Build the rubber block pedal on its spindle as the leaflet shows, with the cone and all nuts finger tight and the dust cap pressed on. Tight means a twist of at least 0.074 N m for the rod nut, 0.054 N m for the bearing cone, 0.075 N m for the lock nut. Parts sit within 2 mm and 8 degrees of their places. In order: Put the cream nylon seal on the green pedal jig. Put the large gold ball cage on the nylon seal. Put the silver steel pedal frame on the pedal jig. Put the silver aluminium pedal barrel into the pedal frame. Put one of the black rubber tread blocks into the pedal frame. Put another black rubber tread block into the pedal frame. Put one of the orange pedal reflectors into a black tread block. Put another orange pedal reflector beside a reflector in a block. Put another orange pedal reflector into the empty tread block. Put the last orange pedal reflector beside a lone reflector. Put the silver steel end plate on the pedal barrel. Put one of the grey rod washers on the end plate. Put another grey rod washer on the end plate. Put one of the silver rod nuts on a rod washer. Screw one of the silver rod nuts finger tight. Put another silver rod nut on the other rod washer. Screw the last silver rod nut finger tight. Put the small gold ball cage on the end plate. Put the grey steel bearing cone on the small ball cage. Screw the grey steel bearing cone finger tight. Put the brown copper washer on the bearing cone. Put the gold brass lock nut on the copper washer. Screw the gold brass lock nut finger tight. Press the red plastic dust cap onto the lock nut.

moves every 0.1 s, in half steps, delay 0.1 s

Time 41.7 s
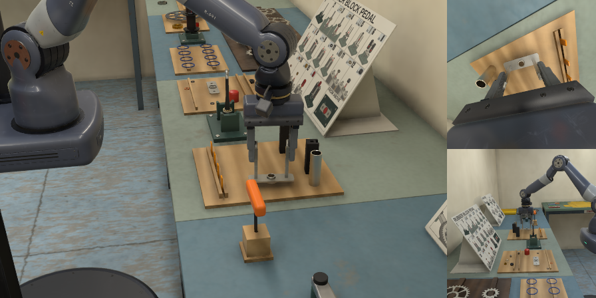C528 R521632488500600500400500498068e457524513

R498422501
R494420506500498500500
R492424520500488500500
R490434531500478500500
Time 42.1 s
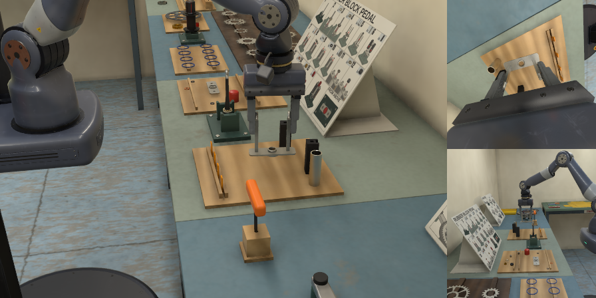C528 R521615489500600500400500497068e451518516

R487452538500472500500
R485472539500470500500
R484484537501470502500
R482488538501468502500
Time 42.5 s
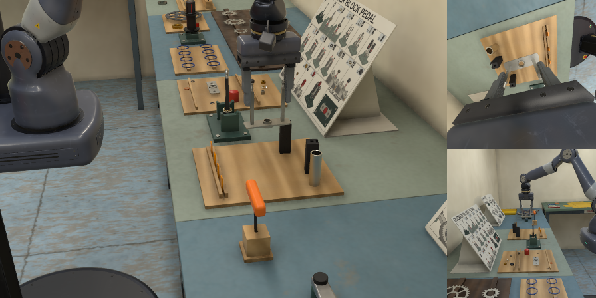C528 R519604496500600500402500478068e445512521

R484488540500468500500
R485486542502468499500
R485486542502468499500
R486486541500470500500
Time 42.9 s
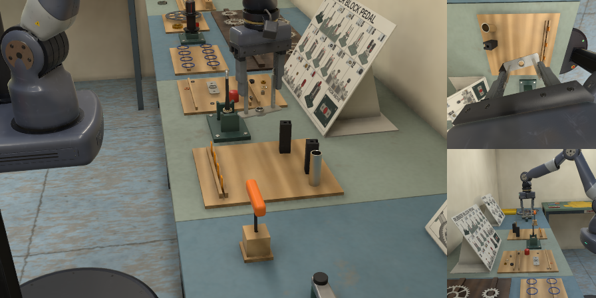C528 R516602505500600500411500455068e441509525

R485486542500468500500
R485486542500468500500
R485486542500468500500
R486486541500468500500
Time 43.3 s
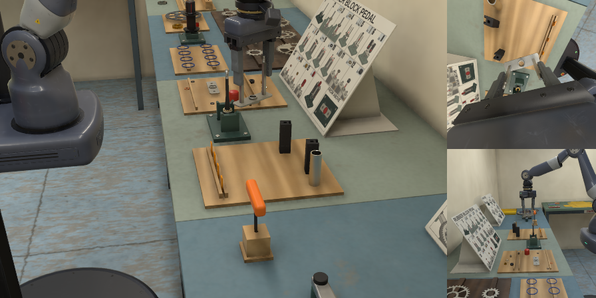C528 R513599514500600500424500434068e437506529

R486484541501468502500
R485482542501470502500
R485484542500470500500
R485486542500468500500
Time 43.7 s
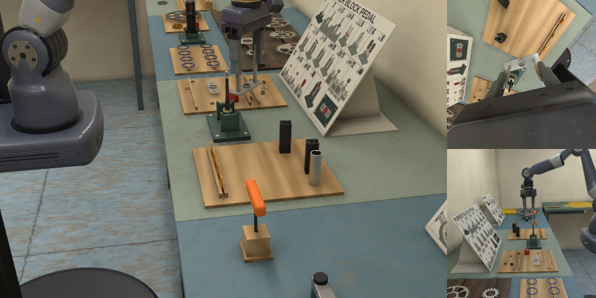C528 R510596524499600500443500418068e433504533

R485488542500468500500
R485488539502468499500
R485488539502468499500
R485488539500470500500
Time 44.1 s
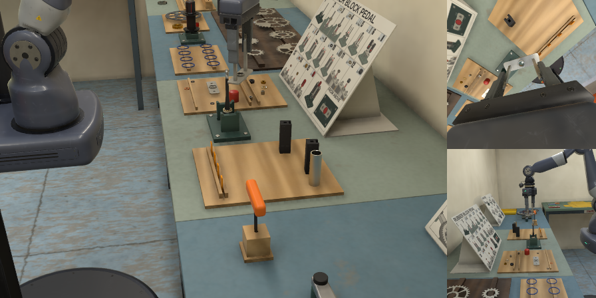C528 R507593533500600500465500406068e429502536

R484486540500468500500
R484484540501468502500
R482484541501468502500
R484486540500470500500
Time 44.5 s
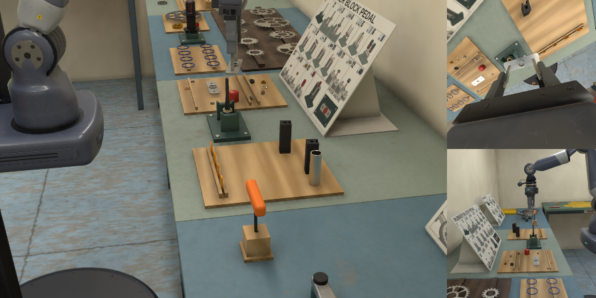C528 R504591541500600500485500401068e425501538

R485492542500470500500
R487498542500474500500
R491510540502482499500
R493522533502490499500
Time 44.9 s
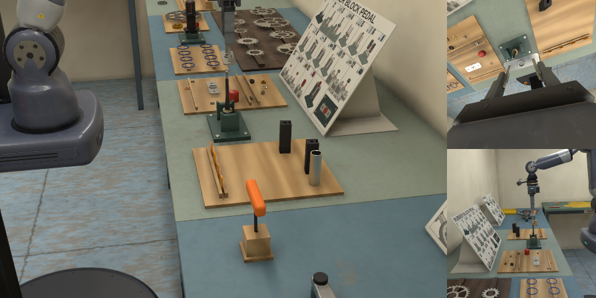C528 R500589551500600500510500401068e422500540

R494522523500496500500
R496516515
hold
hold
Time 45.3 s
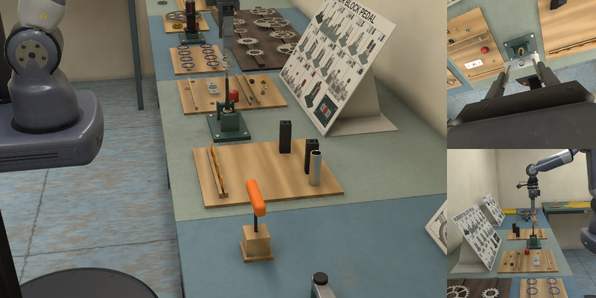C528 R499594557500600500515500401068e423501542

hold
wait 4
R499500498
hold
hold
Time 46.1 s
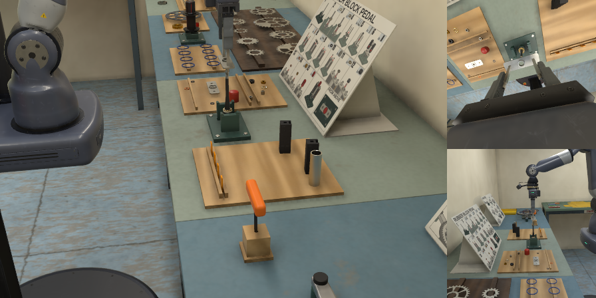C528 R499594557500600500515500401068e424501542

R499498498
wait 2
R499504498
R502510499
R501516497
R498520497
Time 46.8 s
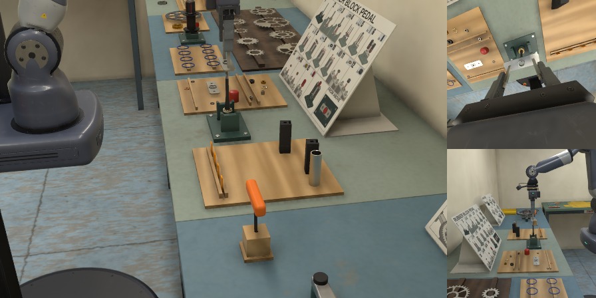C528 R500596557500600500515500401068e424501542

R498522497
R499524498
R499526498
R499528498
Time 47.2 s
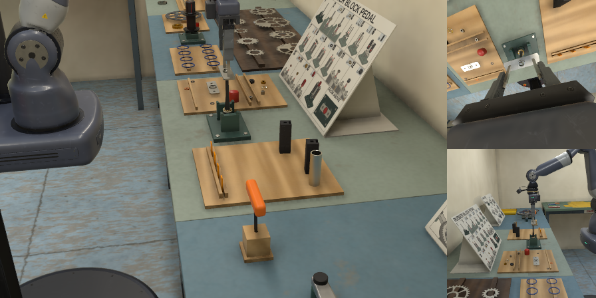C528 R500601557500600500515500401068e426502543

R499528498
R499528498
R499530498
R500528500
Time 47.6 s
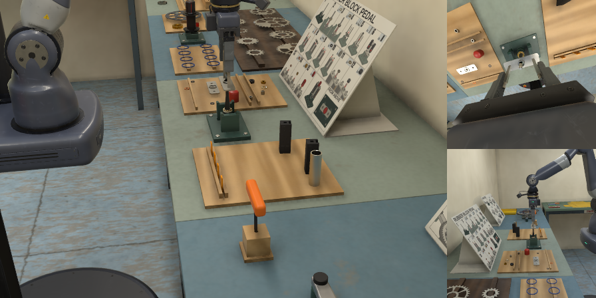C528 R500608557500600500515500401068e430503543

R500528500
R499528498
R499526498
R499522498
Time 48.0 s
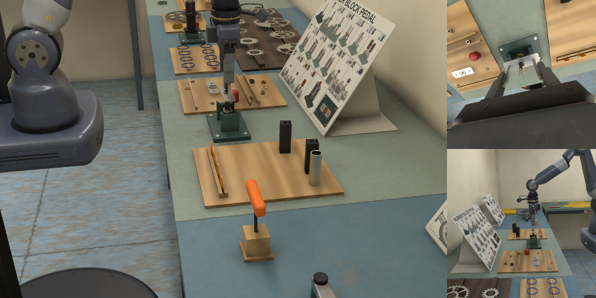C528 R500615557500600500515500401068e433504544

R499518498
R499514498
R499510498
R500506500
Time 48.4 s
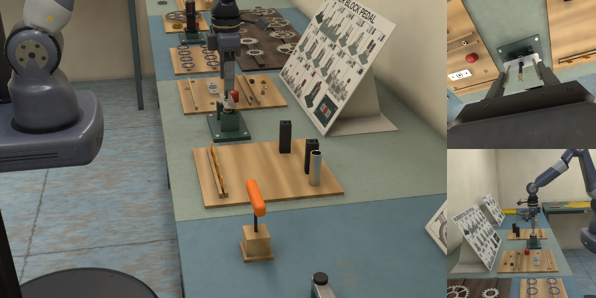C528 R500619557500600500515500401068e436506544

R501504497
hold
R499498498
R499498498
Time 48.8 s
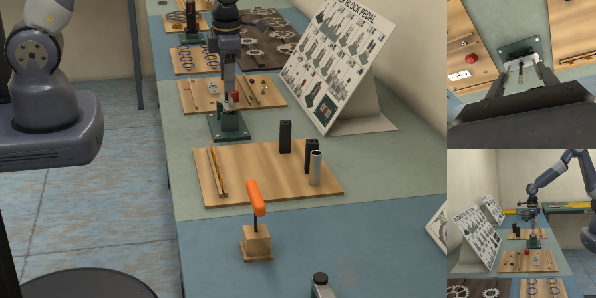C528 R500620557500600500515500401068e437506544

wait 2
R499500498
R497502499
R497502499
R496504501
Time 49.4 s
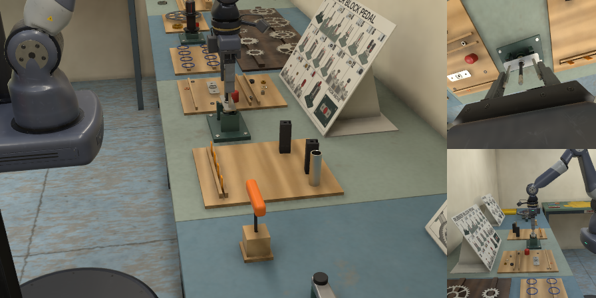C528 R500620557500600500515500401068e437506545

R497506499
R497506499
R498506501
R498506501
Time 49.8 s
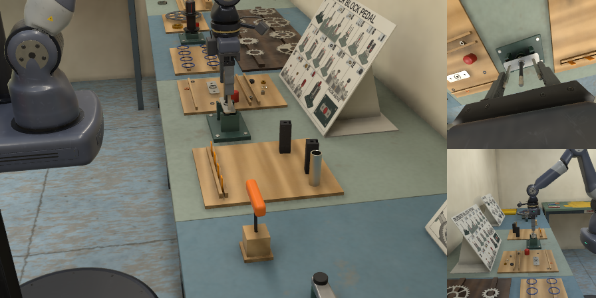C528 R500622557500600500515500401068e438507545

R499504498
R499504498
R497502499
R497502499
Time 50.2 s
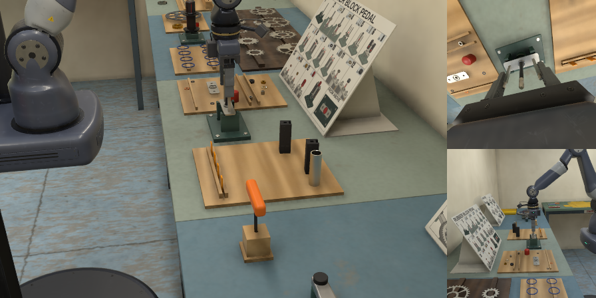C528 R500623557500600500515500401068e438507545

hold
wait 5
R497500499
R498502497
hold
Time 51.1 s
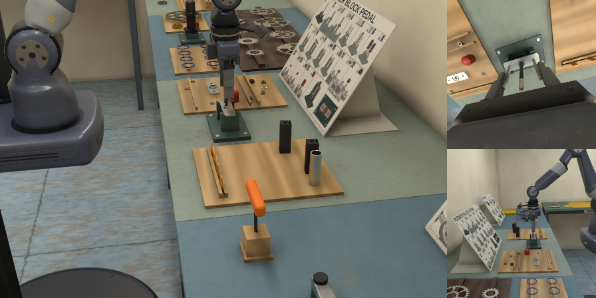C528 R500624557500600500515500401068e439507545

R498502497
R498504497
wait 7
R498502497
R498500497501500502514
R496500498501500502512
R496500498500500500500
hold
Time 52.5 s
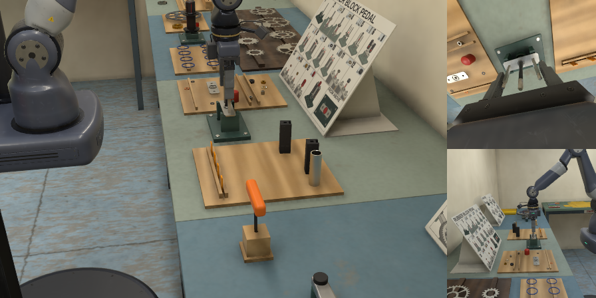C528 R499624557500600500515500401077e439507545

hold
hold
R499488498
R500474500
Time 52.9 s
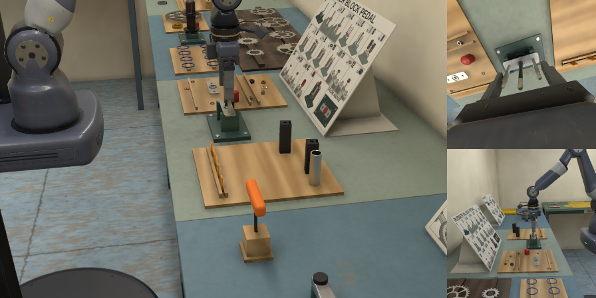C528 R499623557500600500515500401080e439507545

R500462500
R501456497
R501452497
R500450500
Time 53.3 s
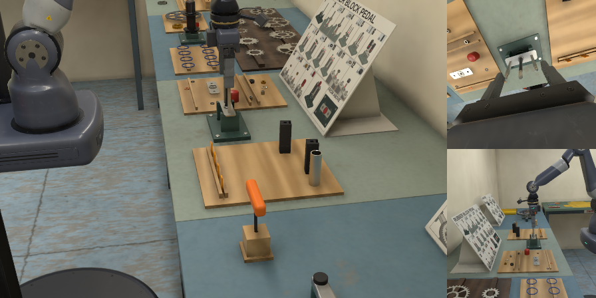C528 R500615557500600500515500401080e435505544

R498456501
R498466501
R500474500
R500482500
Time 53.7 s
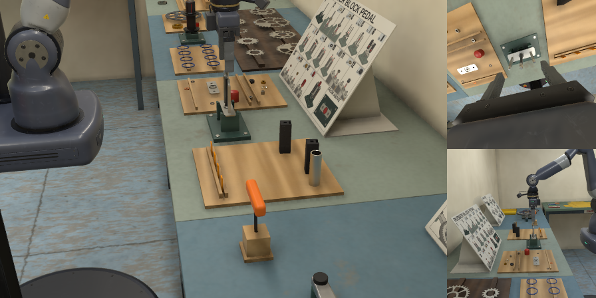C528 R500606557500600500515500401080e430503543

R499492498
R499498498
hold
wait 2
R505500489500506500497
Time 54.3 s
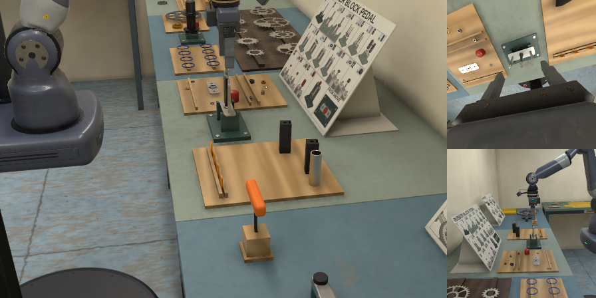C528 R500605557500600500515500401080e429502543

R512498478500514500494
R518498466500520500495
R521498459500526500494
R524498453500530500494
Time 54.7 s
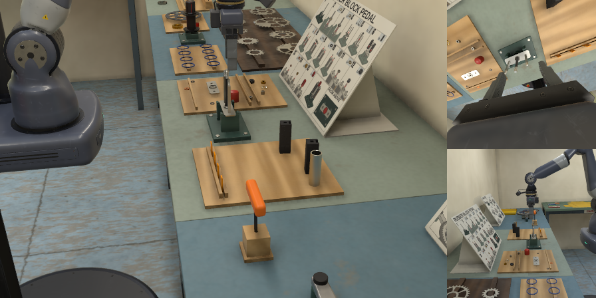C528 R503605552500600500503500400068e430503542

R526496449500532500494
R529498447500534500495
R532500447499534498495
R533504449499532498500
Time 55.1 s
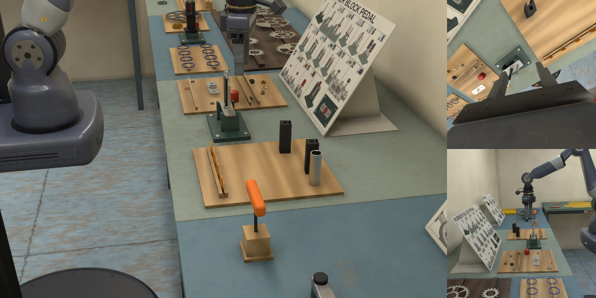C528 R509604541500600500478500402057e434505538

R533506449500532500500
R532508447500534500500
R531510446500534500495
R531510446500534500500
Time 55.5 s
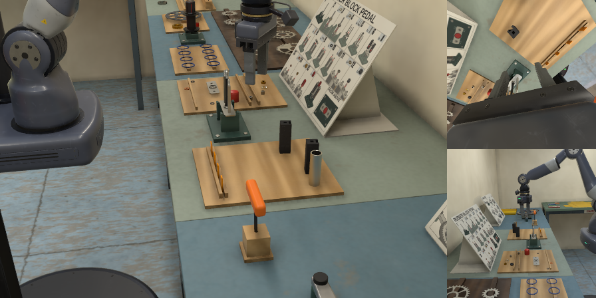C528 R517606529500600500454500411053e441508534

R532508447499534498497
R533506449499532498500
R531506450499532498497
R532506447500534500500
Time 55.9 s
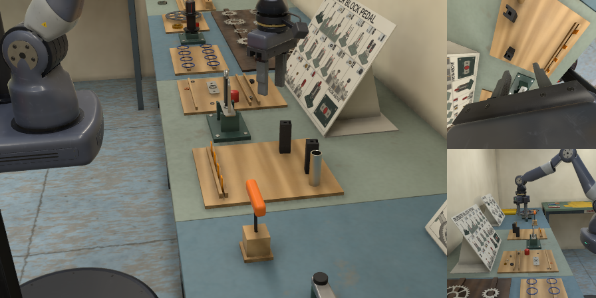C528 R524608518500600500433500426046e448512529

R531506446500534500500
R531508446500534500500
R532510447499534498495
R533510449499534498500
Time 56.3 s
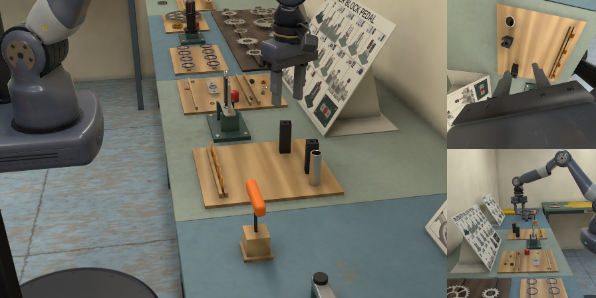C528 R531610506500600501416500446042e454518524

R533510452500534500497
R533512452500532500500
R534514453499532498500
R529522457499530498500
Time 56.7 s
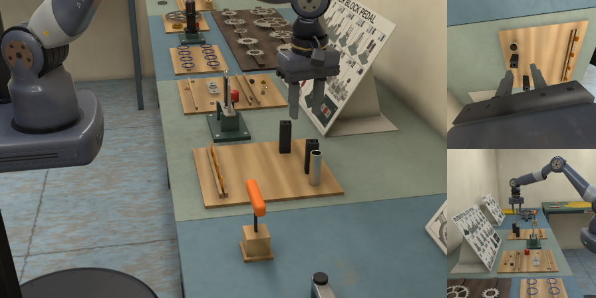C528 R539613495500600501405500469038e461526518

R521532464500524500500
R512540478500516500500
R503542491499506498503
R499536498
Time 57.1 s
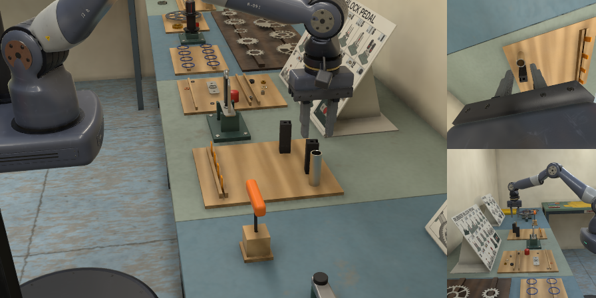C528 R543620488500600501401500484038e467535513

R498524501500500500495
R498512501
hold
hold
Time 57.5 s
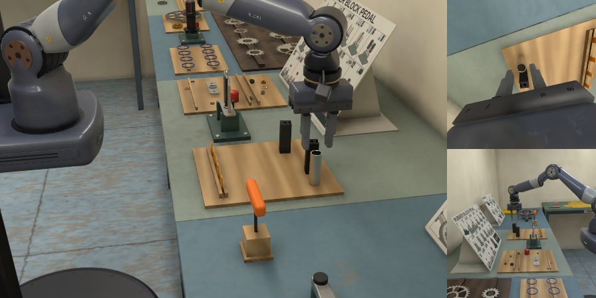C528 R543625488500600500401500484036e468537513

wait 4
R497496502
hold
hold
hold
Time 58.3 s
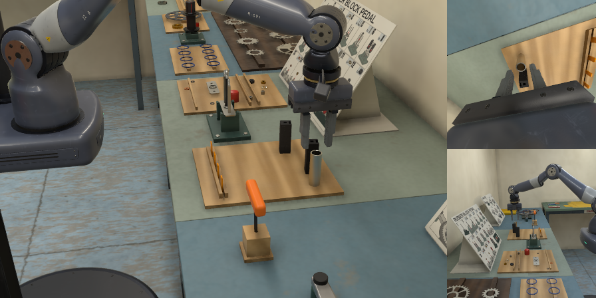C528 R543625488500600500401500484036e468537513

R500506500
R500514500500500500503
R500518500
R499520498499500498494
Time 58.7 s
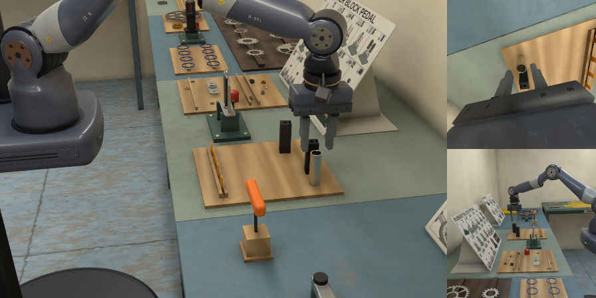C528 R544627488500600500401500484039e469538513

R497524499
R497524499
R497522499
R497518499
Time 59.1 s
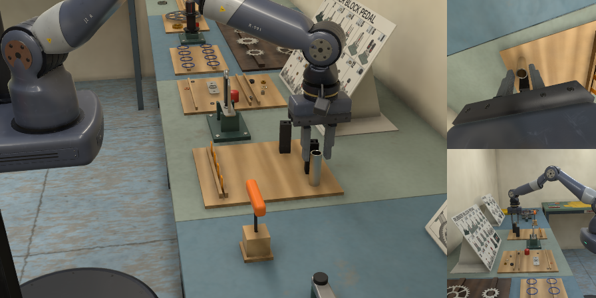C528 R544632488500600500401500484033e470539513

R498512501
R498508501
R498502501500500500503
hold
